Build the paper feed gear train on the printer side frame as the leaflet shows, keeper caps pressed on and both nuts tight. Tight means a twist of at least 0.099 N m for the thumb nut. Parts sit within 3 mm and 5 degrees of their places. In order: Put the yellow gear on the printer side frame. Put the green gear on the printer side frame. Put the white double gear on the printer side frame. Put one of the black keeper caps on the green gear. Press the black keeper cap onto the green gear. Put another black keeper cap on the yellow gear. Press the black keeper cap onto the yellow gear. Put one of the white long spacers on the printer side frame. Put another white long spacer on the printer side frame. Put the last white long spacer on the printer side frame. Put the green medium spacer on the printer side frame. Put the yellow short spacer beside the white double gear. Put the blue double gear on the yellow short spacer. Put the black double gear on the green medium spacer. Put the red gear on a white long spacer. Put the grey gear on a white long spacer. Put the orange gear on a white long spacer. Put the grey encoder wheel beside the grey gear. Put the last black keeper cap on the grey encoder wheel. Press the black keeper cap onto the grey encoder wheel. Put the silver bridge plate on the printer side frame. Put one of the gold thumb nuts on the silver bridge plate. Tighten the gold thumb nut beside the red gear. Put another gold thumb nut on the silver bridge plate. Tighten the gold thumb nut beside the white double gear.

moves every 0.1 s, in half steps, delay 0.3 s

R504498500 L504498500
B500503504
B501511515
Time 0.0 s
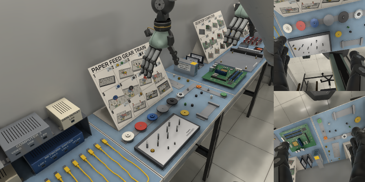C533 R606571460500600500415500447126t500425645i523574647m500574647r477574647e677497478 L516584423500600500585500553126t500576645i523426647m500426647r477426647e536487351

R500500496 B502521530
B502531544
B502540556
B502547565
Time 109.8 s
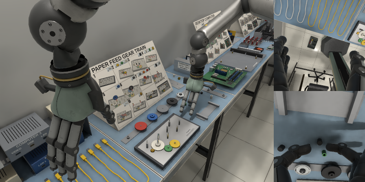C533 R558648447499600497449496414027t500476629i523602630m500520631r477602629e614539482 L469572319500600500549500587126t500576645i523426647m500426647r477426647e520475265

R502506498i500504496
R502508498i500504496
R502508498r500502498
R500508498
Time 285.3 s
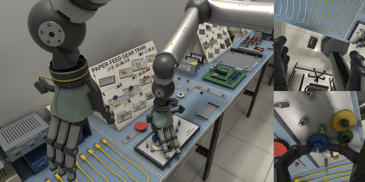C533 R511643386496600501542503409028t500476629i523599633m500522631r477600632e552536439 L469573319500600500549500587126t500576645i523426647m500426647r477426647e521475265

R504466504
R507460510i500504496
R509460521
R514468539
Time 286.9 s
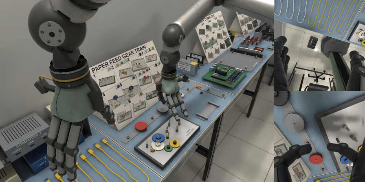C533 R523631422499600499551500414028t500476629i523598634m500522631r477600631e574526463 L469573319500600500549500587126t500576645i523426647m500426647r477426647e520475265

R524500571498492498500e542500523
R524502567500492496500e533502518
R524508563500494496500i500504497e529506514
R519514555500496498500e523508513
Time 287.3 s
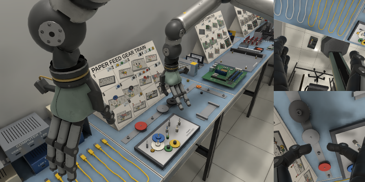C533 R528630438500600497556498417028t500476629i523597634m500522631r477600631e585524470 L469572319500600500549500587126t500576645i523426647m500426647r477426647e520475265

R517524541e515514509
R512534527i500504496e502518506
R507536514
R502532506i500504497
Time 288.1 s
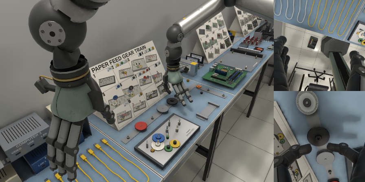C533 R534641454503600497559496419028t500476629i523600631m500522631r477600631e592529475 L469573319500600500549500587126t500576645i523426647m500426647r477426647e520475265

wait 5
R500498498
hold
hold
hold
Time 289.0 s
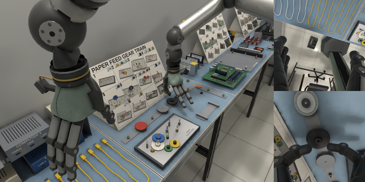C533 R534643453502600497559496419028t500476629i523602629m500522631r477600631e592531475 L469572319500600500549500587126t500576645i523426647m500426647r477426647e520475265

hold
R504500500
R504504500
R502506500
R502506500
R502508500
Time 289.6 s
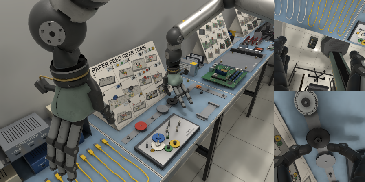C533 R534643453502600497559496419028t500476629i523602629m500522631r477600631e592531475 L469572319500600500549500587126t500576645i523426647m500426647r477426647e520475265

R502510500
R502510500
R502510500
R502510500
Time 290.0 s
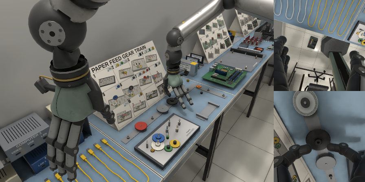C533 R534644453502600497559496419028t500476629i523602629m500522631r477600631e592532475 L469572319500600500549500587126t500576645i523426647m500426647r477426647e520475265

R502508500
R502508500
R502506500e502514502
Re504518504
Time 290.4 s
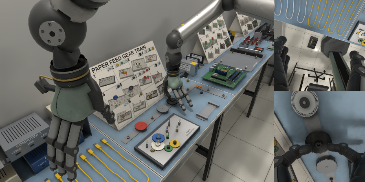C533 R534647454503600497559496419028t500476629i523602629m500522631r477600631e591534474 L469572319500600500549500587126t500576645i523426647m500426647r477426647e520475265

hold
L502500500
hold
hold
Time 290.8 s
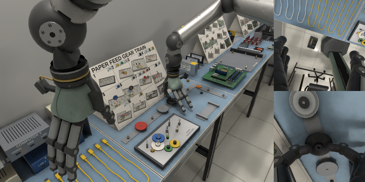C533 R534648454502600497559496419028t500476629i523602629m500522630r477600631e592536475 L469572319500600500549500587126t500576645i523426647m500426647r477426647e521475265

hold
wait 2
Rt500503500m500497500r500502498
Rt500505500m500495500
hold
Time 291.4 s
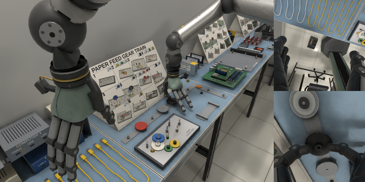C533 R534648454502600497559496419028t500476629i523602629m500522630r477600631e592536475 L469573319500600500549500587126t500576645i523426647m500426647r477426647e520475265

Rt500504500m500495500r500503497
Rt500503500m500495500
Rt500503500m500495500
Rt500503499m500495500
Rt500504499m500495500
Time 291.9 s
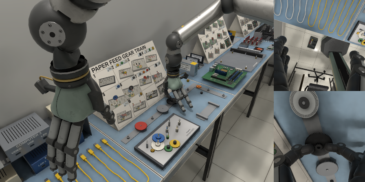C533 R534648454502600497559496419019t500480629i523602629m500517630r477599632e592536475 L469573319500600500549500587126t500576645i523426647m500426647r477426647e520475265

Rt500504500m500498500
Rt500500499m500498499
Rt500501498i500496504m500495497r500501499
R502498498t500501498i500494505r500497502
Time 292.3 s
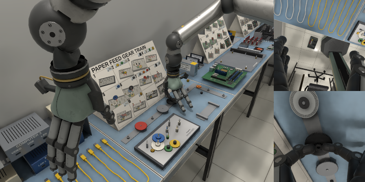C533 R534648454502600497559496419011t500483629i523602629m500512631r477599632e592536475 L469573319500600500549500587126t500576645i523426647m500426647r477426647e520475265

Rt500503498i500494505m500494497r500496504
R500494498i500494505r500496503
R502492500t500503499i500494505r500498502
R502488500i500493505r500497502
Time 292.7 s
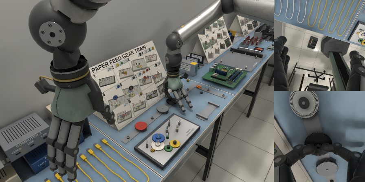C533 R534648453503600497559496419009t500483628i523598633m500511630r477596635e592536475 L469573319500600500549500587126t500576645i523426647m500426647r477426647e520475265

R502484500t500504499i500496503
R502484500
R502484500i500499501r500502499
R502482500i500500499
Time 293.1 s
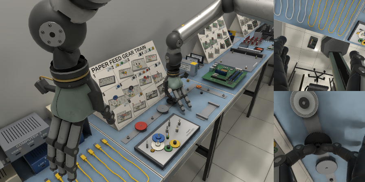C533 R534647453502600497559496419009t500484629i523593637m500510630r477593637e592535475 L469573319500600500549500587126t500576645i523426647m500426647r477426647e520475265

R502484500
R502486500
R502490498i500495503
R502492498i500493504
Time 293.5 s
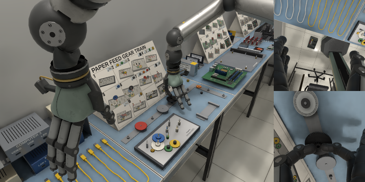C533 R534643454502600497559496419009t500484629i523590639m500510630r477590639e593533475 L469573319500600500549500587126t500576645i523426647m500426647r477426647e520475265

R502496500
Ri500495503
hold
hold
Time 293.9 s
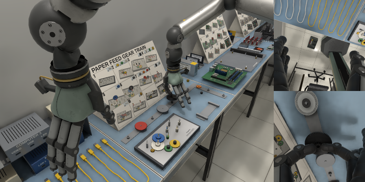C533 R534642453502600497559496419009t500484629i523587640m500510630r477591638e593533475 L469573319500600500549500587126t500576645i523426647m500426647r477426647e520475265

R502494498
R502490496
R500482494
R502474492
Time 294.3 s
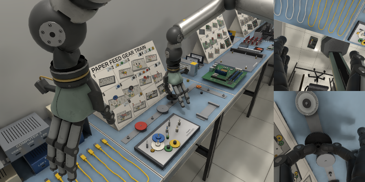C533 R534641454503600497559496419009t500484629i523582643m500510630r477591638e593533475 L469573319500600500549500587126t500576645i523426647m500426647r477426647e520475265

R499464486
R499462480500498500500
R496466466
R493472454500498500500
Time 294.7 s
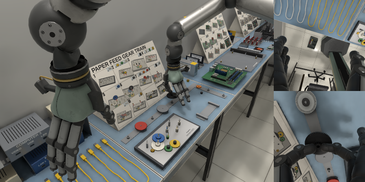C533 R534637452502600497559496419009t500484629i523582643m500510630r477591638e594531475 L469573319500600500549500587126t500576645i523426647m500426647r477426647e520475265

R490482442502496502500e471486484
R490492436502496502500
R490496431502496502500
R488498429502496502500
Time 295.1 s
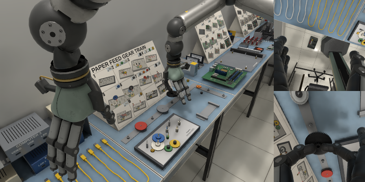C533 R532631443502600498561497421009t500484629i523582643m500510630r477591638e591527473 L469573319500600500549500587126t500576645i523426647m500426647r477426647e520475265

R487500427502494502500
R488500429
R485500427500496502500
R488500429502494502500e450498461
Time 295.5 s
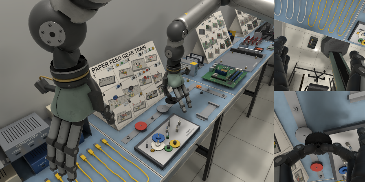C533 R529630428501600500563499423009t500484629i523582643m500510630r477591638e581527468 L469573319500600500549500587126t500576645i523426647m500426647r477426647e520475265

R489500427502494502500e447498457
R489500427502496504500e451500457
R490498431500496504500
R490496434500496502500
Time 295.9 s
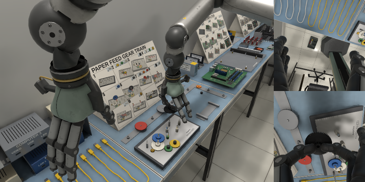C533 R526631412500600501566501425009t500484629i523582643m500510630r477591638e570527460 L469573319500600500549500587126t500576645i523426647m500426647r477426647e520475265

R490496440500496502500
R493500444
R495504452
R495508458500498500500
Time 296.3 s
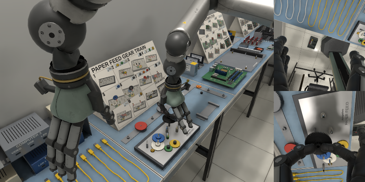C533 R523630399498600502568503427009t500484629i523582643m500510630r477591638e563527453 L469573319500600500549500587126t500576645i523426647m500426647r477426647e520475265

R496514472
R499520484
R502516494
R502510498
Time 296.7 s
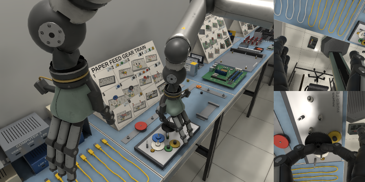C533 R521632389498600502569503428008t500484629i523582643m500510630r477591638e557529445 L468573319500600500549500587126t500576645i523426647m500426647r477426647e520475265

hold
R502500500
hold
hold
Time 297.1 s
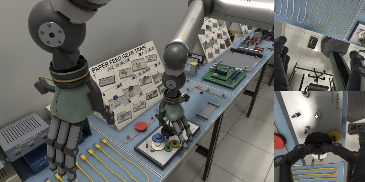C533 R521635387498600502569503428008t500484629i523582643m500510630r477591638e555531443 L469573319500600500549500587126t500576645i523426647m500426647r477426647e520475265

hold
hold
hold
R504500502
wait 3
R502498502
